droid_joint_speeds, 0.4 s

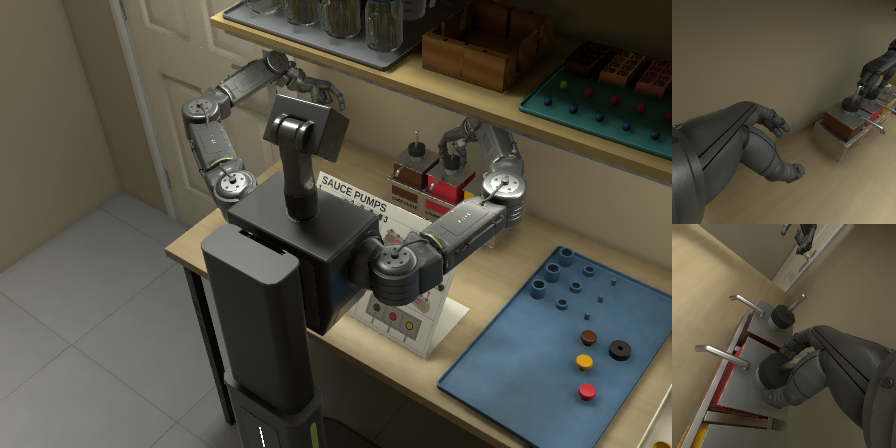R joints 93 18 -90 60 112 -61 -36, 627 -5 193, 0 0 -100, 30 96 0, 54, tips 12 6 105, 20 72 105, 5 73 105, -8 34 55, -18 33 50. L joints 99 66 -100 67 140 -63 -11, 581 359 243, -16 -62 -77, -97 25 0, 49, tips 13 -8 104, 20 -70 106, 5 -70 106, -8 -34 55, -18 -33 50. Torso joints 736. Base. Camera -767 -805 1391, 56 50 -66, 62 -78 -6

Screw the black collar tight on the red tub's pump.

[0.00, 0.00, 0.01, 0.00, 0.00, 0.00, -0.03, 0.33, 0.000, 0.000, 0.000, 0.000, 0.000, 0.000, 0.000, 0.000, 0.000, 0.000, 0.000, 0.000, 0.000, 0.000, 0.000, 0.00, 0.00, 0.00, 0.00, 0.00, 0.00, 0.00, 0.39, 0.000, 0.000, 0.000, 0.000, 0.000, 0.000, 0.000, 0.000, 0.000, 0.000, 0.000, 0.000, 0.000, 0.000, 0.000, 0.000, 0.000, 0.000, 0.000]
